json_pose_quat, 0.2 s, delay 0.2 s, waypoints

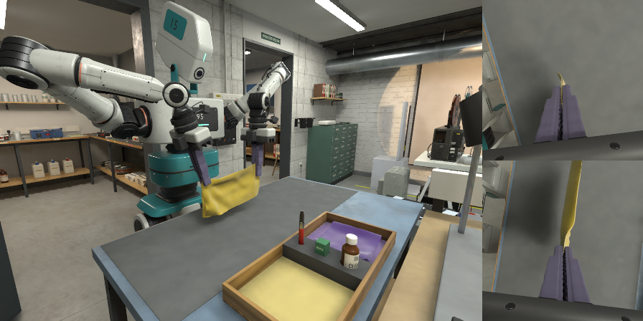R 349 -129 166, -1 32 -95, 100 0 -1, 2. L 348 113 143, 0 -1 -100, 100 0 0, 2. Base. Camera 892 -532 364, -68 70 -20, 72 70 -1
{"right": {"position": [0.349, -0.129, 0.166], "rotation": [0.116, -0.698, -0.698, -0.111], "gripper": 0.002}, "left": {"position": [0.348, 0.113, 0.143], "rotation": [0.002, 0.708, 0.706, -0.004], "gripper": 0.002}, "base": [0.000, 0.000, 0.000]}

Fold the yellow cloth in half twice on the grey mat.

{"right": {"position": [0.359, -0.130, 0.136], "rotation": [0.116, -0.696, -0.699, -0.115], "gripper": 0.004}, "left": {"position": [0.357, 0.113, 0.111], "rotation": [0.003, 0.707, 0.707, -0.005], "gripper": 0.004}}
